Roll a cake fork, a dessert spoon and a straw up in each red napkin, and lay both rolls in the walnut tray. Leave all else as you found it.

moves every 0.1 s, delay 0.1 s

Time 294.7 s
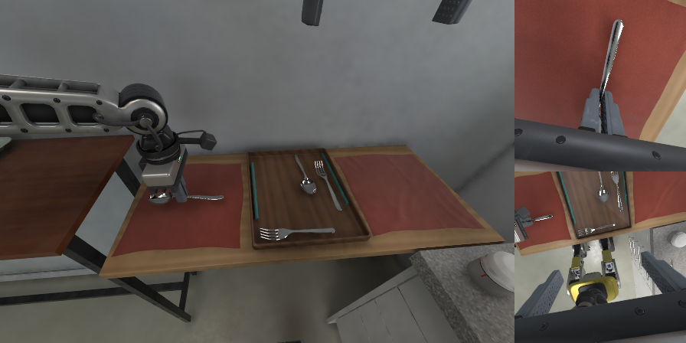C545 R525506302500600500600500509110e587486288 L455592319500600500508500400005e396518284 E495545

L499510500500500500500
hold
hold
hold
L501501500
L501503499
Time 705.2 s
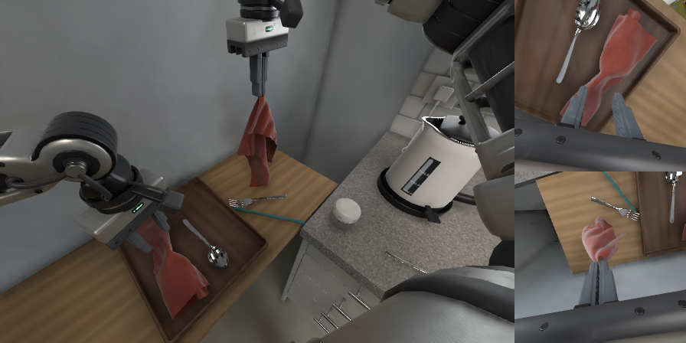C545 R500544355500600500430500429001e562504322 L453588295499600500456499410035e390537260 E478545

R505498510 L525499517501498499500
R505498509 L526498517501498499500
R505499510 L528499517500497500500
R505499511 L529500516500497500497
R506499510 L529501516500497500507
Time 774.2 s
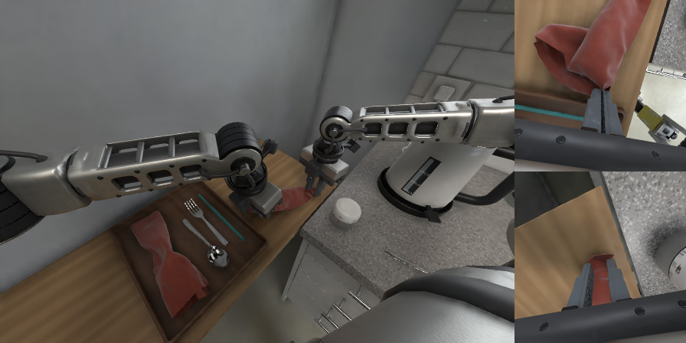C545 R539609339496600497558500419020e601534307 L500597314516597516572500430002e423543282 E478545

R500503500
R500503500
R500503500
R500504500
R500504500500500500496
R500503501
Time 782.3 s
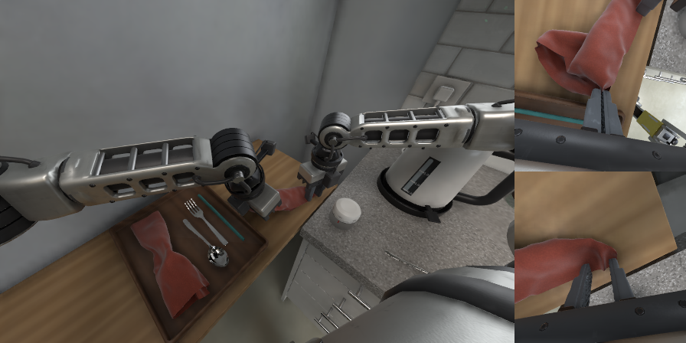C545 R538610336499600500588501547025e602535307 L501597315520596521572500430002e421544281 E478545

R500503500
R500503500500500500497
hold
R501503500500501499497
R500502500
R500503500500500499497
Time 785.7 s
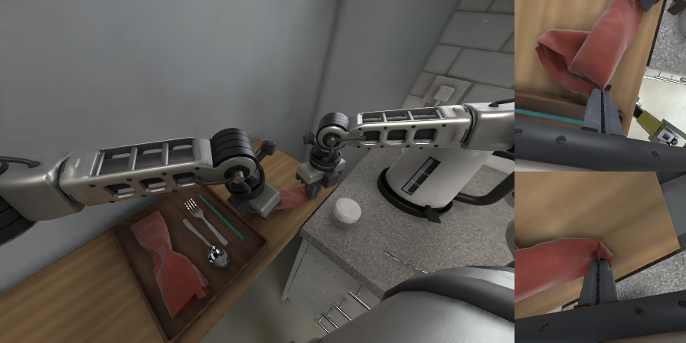C545 R538610335500600500589500546002e601535307 L501597314520596520572500430002e421544281 E478545

R500491506500502500500 L500500501498500502500
R500488507500504500500 L500499501498500502500
R500488508499506500500 L499499500498500502500
R498489508499507499500 L499499499498500502500
R497489509499508499500 L500500500498500502500
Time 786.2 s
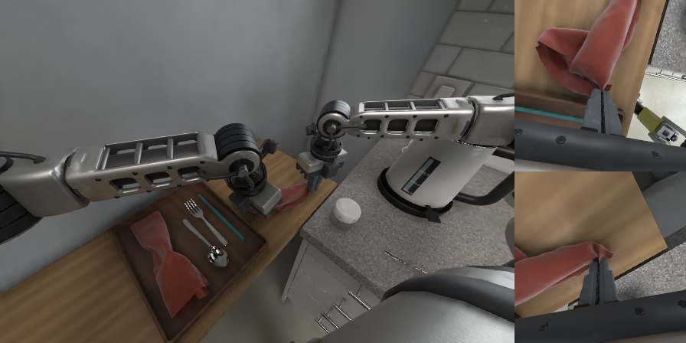C545 R537604339500600499593500538002e600534308 L501597314516597517572500430002e423543282 E478545

R497488510499510500500 L500500500498500502500
R497488509499510500500 L500500500498500502500
R497490509499509499500 L500500500498500502500
R497491509499508499500 L499500500
R497494508499506500500 L499500500499500501500
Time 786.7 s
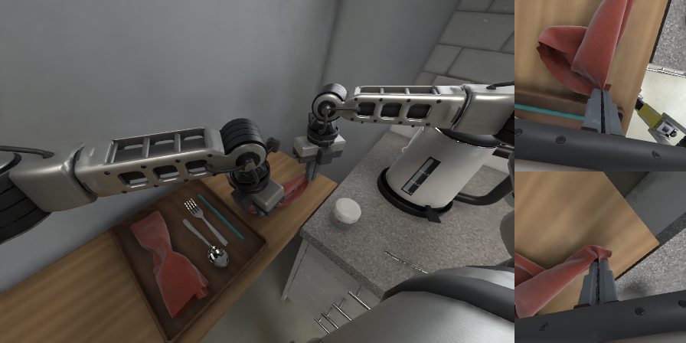C545 R535598344501600496598500522002e597532311 L501597315513598514572500430002e425542283 E478545

R499497505500504500500
R500499503 L500500499499501501500
hold
R501500501
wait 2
R500496501500501500500 L499497500
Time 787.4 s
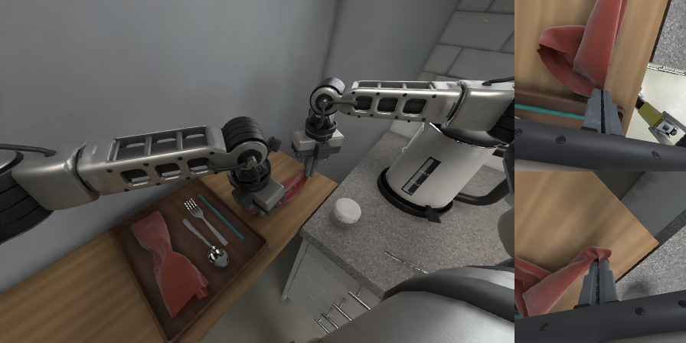C545 R535597345500600496598501518002e596532312 L501596315513598513571500430002e426542283 E478545

R500491502500503500500 L498492500
R498486504500504499500 L498486502
R497482506500505499500 L498482504
R496479508500507499500 L497478506499499500500
R496478508500508500500 L497476507
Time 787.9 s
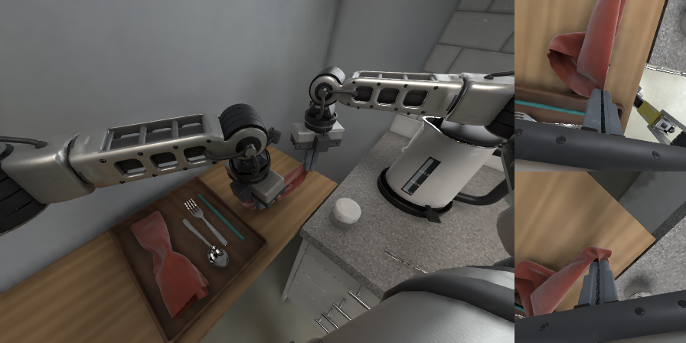C545 R534590347500600495599500512002e595530313 L500590316513598513571500430002e426537283 E478545

R495477509500507500500 L496476509
R495477510500507499500 L496477509500500501500
R494477511499507500500e489489507 L495477510
R493477511499506500500 L494478510
R492477511500505500500 L494479510
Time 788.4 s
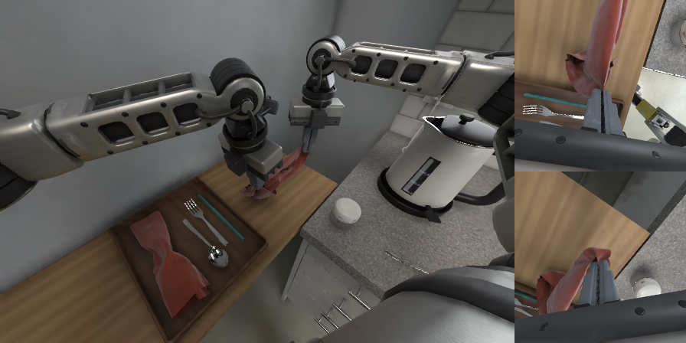C545 R531577353500600494600500498002e590525316 L498577321512599512572500430002e426530284 E478545

R491478511500505500500 L493480510
R490479512500505500500 L491479511
R489480512500505500500 L488479513
R489481513500506500500 L487480514
R489481513500506500500 L488482513
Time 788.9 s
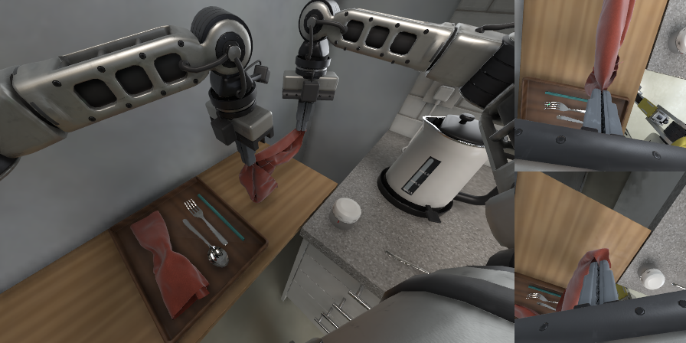C545 R525566359499600494599500488002e582521320 L493565327512599512572500430002e426524283 E478545

R488481514500505500500 L488483513
R488482514500505500500 L489484514
R488483514500505500500 L488484514
R488484514500505500500 L488483513
R487484514500505500500 L488483513
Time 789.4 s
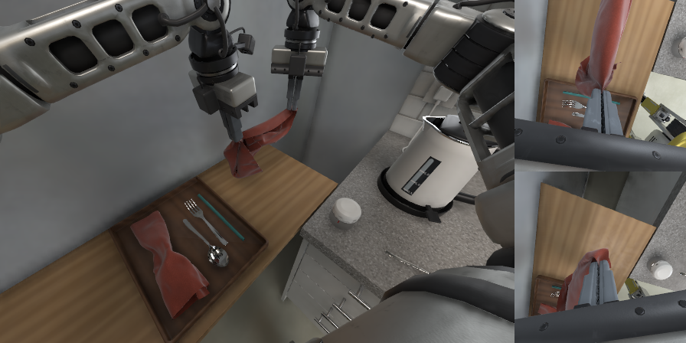C545 R519556367499600493598500478002e571516324 L486556335512599512572500430002e426520283 E478545

R486484514500505500500 L487485514
R485485516500504500500 L486486515
R485486516501504500500 L485486515
R486488515501504500500 L485487514
R487490514500503500500 L487488513
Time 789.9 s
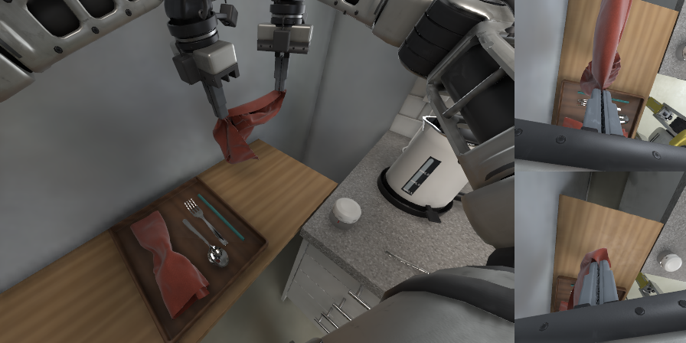C545 R511547375498600493595500470002e556512326 L479548342512599512572500430002e429515283 E478545

R490493511500503500500 L490492510
R493495507 L493496507
L497498503
hold
hold
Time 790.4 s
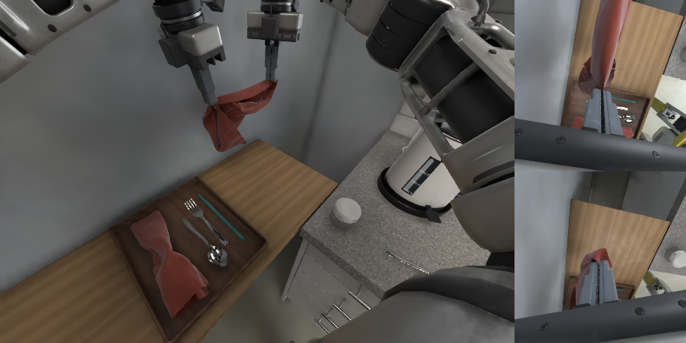C545 R507544379498600493594500467002e548510326 L475545346512599512572500430002e430513283 E478545

hold
hold
hold
hold
hold
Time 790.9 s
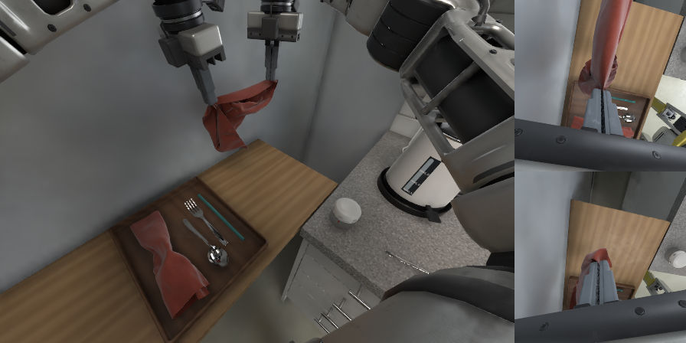C545 R507545379498600493594500467002e548510326 L475545346512599512572500430002e430513283 E478545

hold
hold
hold
hold
hold
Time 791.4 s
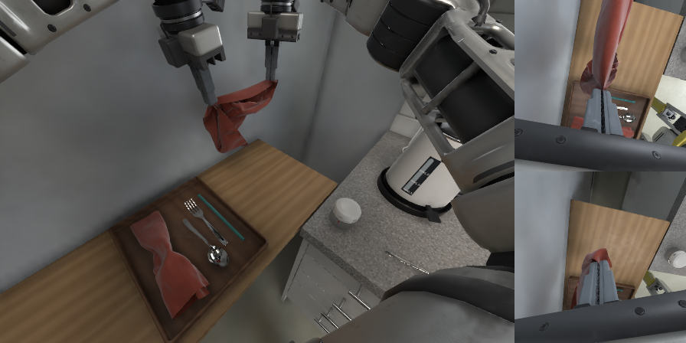C545 R507545379498600493594500467002e548510326 L475545346512599512572500430002e430513283 E478545

hold
hold
hold
hold
hold
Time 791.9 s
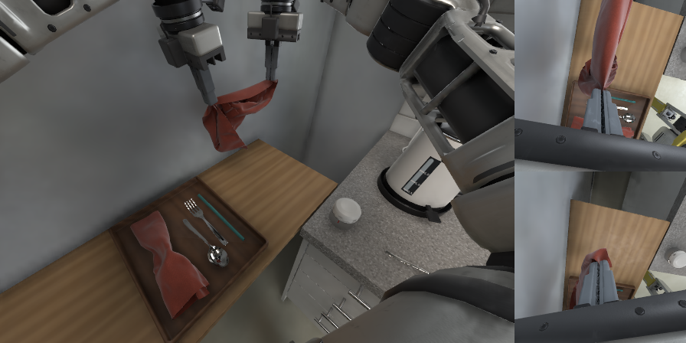C545 R507545379498600493594500467002e548510326 L475545346512599512572500430002e430513283 E478545

hold
hold
hold
hold
hold
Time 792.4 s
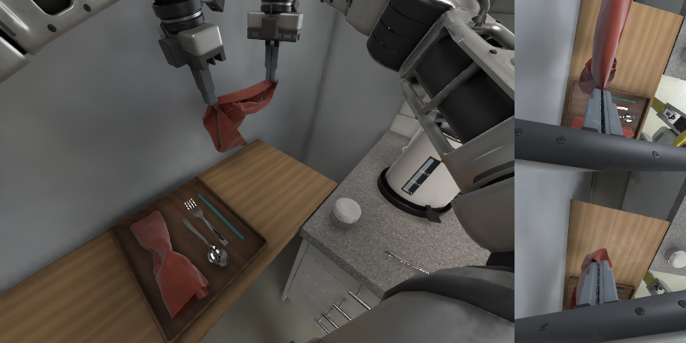C545 R507545379498600493594500467002e548510326 L475545346512599512572500430002e430513283 E478545

hold
hold
hold
hold
hold
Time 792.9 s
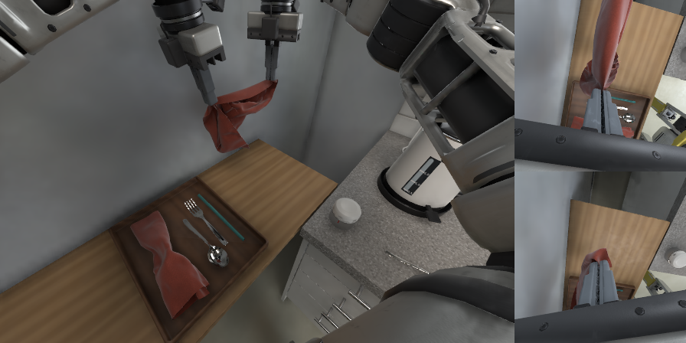C545 R507545379498600493594500467002e548510326 L475545346512599512572500430002e430513283 E478545

hold
hold
hold
hold
hold
